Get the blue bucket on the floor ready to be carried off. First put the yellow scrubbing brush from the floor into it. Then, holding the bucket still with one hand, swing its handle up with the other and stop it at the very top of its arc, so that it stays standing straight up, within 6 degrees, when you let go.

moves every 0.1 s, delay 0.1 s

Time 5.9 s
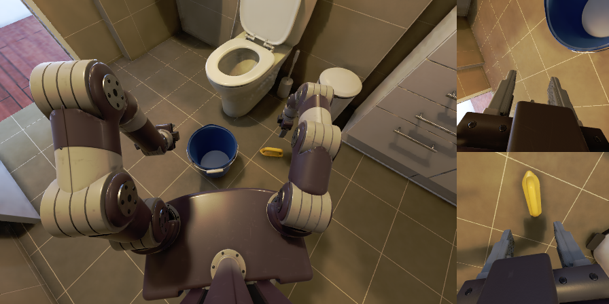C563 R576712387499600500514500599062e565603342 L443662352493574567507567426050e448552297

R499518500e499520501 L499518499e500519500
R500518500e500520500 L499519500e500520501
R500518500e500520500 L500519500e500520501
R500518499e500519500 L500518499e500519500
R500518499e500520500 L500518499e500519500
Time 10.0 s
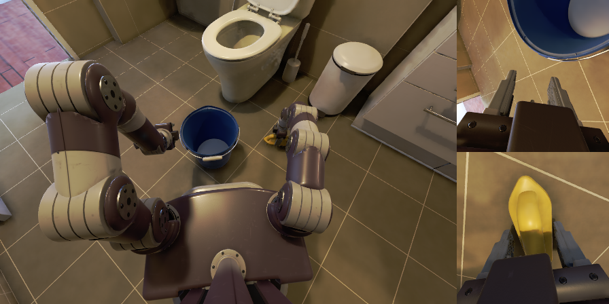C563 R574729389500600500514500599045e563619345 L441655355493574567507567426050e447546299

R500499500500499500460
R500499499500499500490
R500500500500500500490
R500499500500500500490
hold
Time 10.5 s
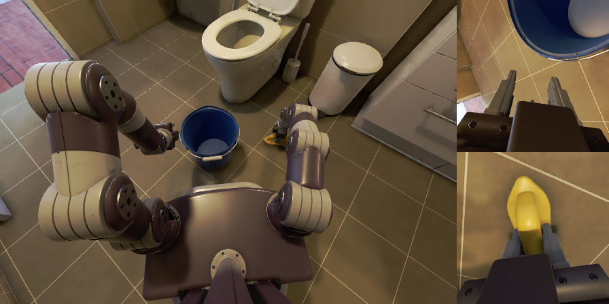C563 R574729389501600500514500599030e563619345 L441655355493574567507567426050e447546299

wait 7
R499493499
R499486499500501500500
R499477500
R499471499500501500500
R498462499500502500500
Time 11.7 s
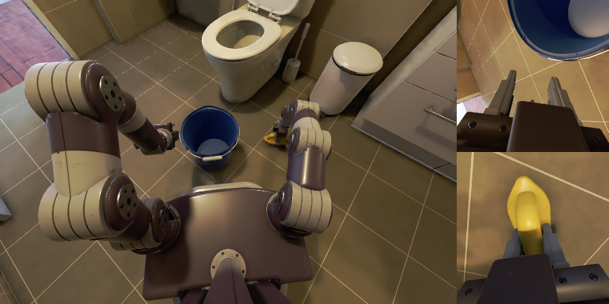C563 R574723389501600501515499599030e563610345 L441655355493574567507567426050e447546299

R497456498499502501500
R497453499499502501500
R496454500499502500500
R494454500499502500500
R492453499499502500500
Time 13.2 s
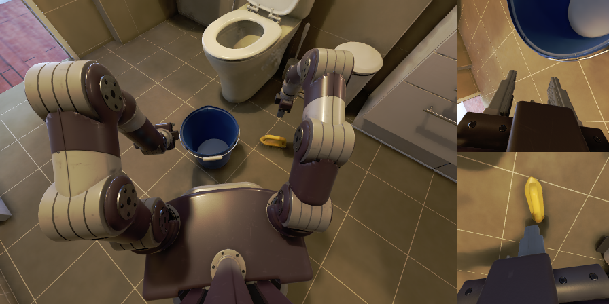C563 R563669387500600500523500597000e555565335 L441655355493574567507567426050e447546299

hold
R501504500500500500540
R503511500500500500540
R504519499500500500540
R504524500501499500535
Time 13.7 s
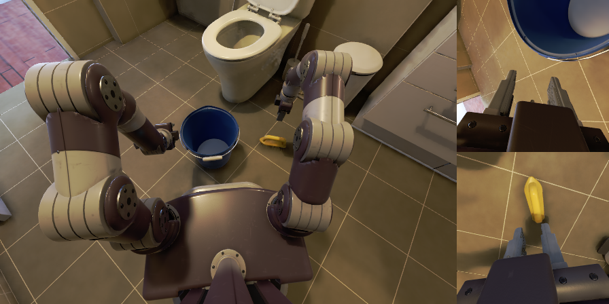C563 R564674387500600500523500597040e556568337 L441655355493574567507567426050e447546299

R505531501
R505537502
R505539502
R505539502500499500500
R505539501
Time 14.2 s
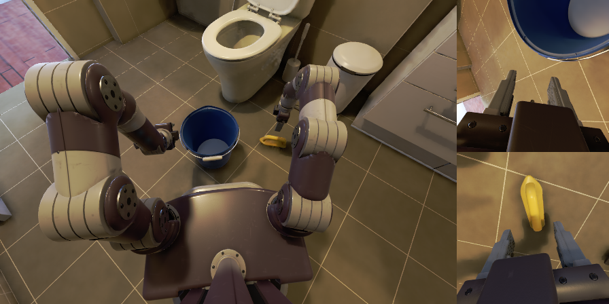C563 R566693388500600500521500598062e558583342 L441655355493574567507567426050e447546299

R504540500
R504540500
R504541500501499499500
R503541501
R502539500
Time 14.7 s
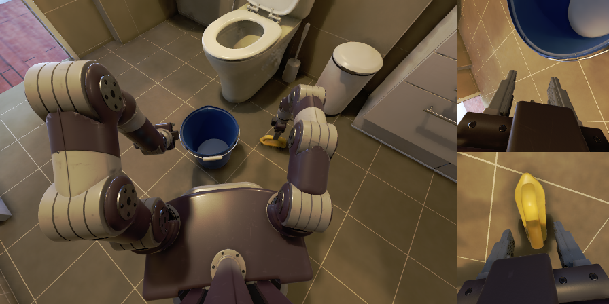C563 R568715388500600499520501598062e560603346 L441655355493574567507567426050e447546299

R501535500501499500500
R501529500
R501521500
R501515500
R500507501
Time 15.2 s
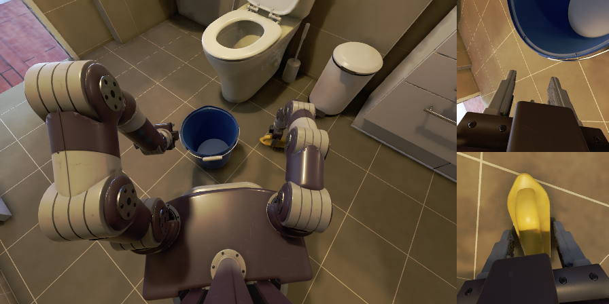C563 R569729387500600500519500598062e560618345 L441655355493574567507567426050e447546299

hold
hold
R500499500500500500460
R500499500500500500460
R500499500500500500460
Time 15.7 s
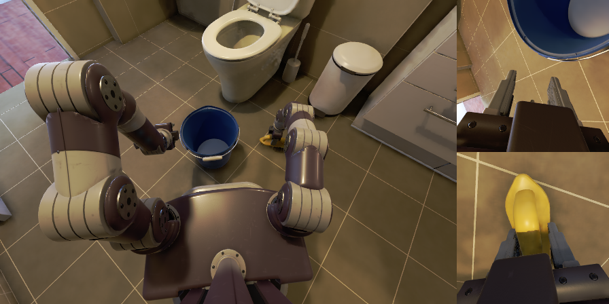C563 R569730388500600500519500598030e560619345 L441655355493574567507567426050e447546299

R500499500500500500490
R500499500500500500490
R500499500500500500490
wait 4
R500495500
R500491500
R500487500
R500484500
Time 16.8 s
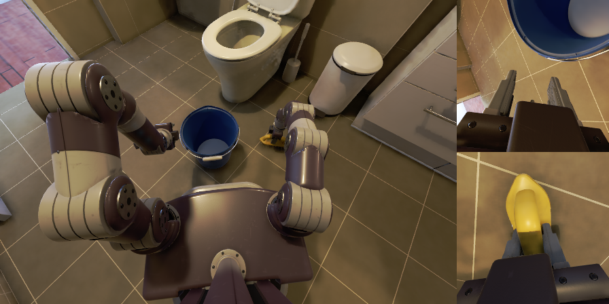C563 R569728388500600500519500598030e560615345 L441655355493574567507567426050e447546299

R499479500
R499476500
R499478500500500500500
R499482500
R499487500
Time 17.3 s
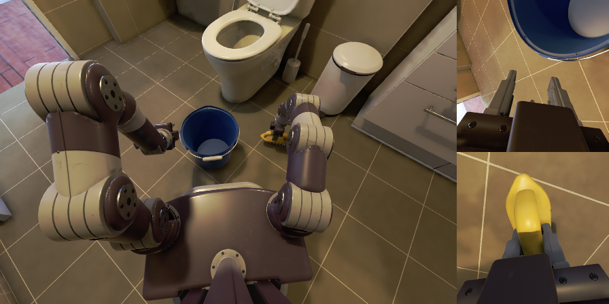C563 R568718388500600500519500598030e560605346 L441655355493574567507567426050e447546299

R499490500
hold
hold
hold
hold
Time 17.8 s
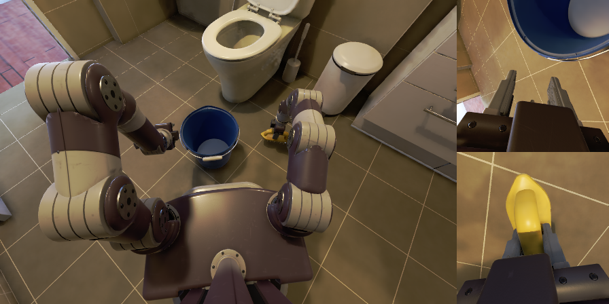C563 R568715388500600500519500598030e560603345 L441655355493574567507567426050e447546299

R500494500
R499489499
R499483499
R499479499500501500500
R498473500
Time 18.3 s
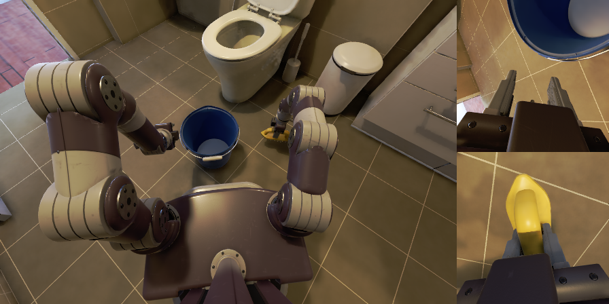C563 R568709388500600500520500598030e559597345 L441655355493574567507567426050e447546299

R497470499500501500500
R496468498500501500500
R495468498500502500500
R495468499
R495468499499501500500
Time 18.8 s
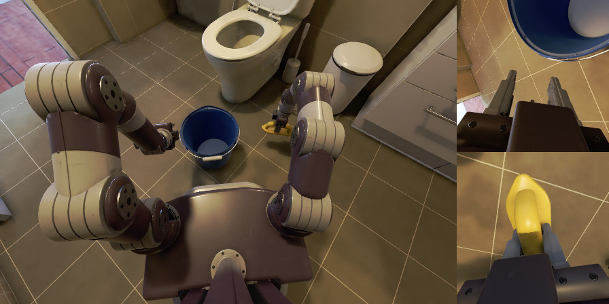C563 R566693387500600501522499597030e557583342 L441655355493574567507567426050e447546299

R494467498499501500500
R493467498
R492467497500501500500
R490468497
R488470497500502500500
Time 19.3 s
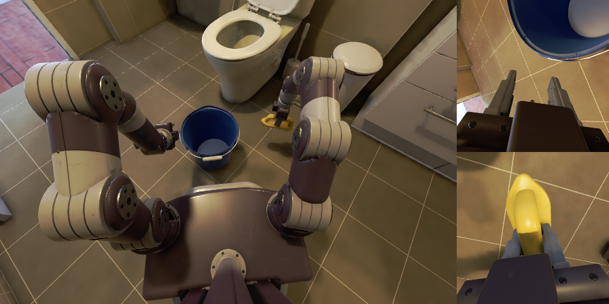C563 R562677386500600501524499597030e554570337 L441655355493574567507567426050e447546299

R487472497
R485473497
R483474497499501500500
R480477496
R477480497500501500500
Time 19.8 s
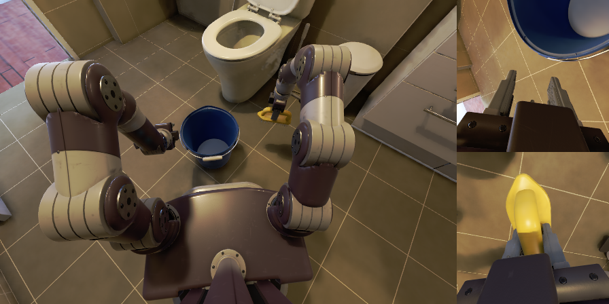C563 R553664384501600500526500596030e549560332 L441655355493574567507567426050e447546299

R475482497500501501500
R474484496500501501500
R473486495500501500500
R472487495500502500500
R471489496
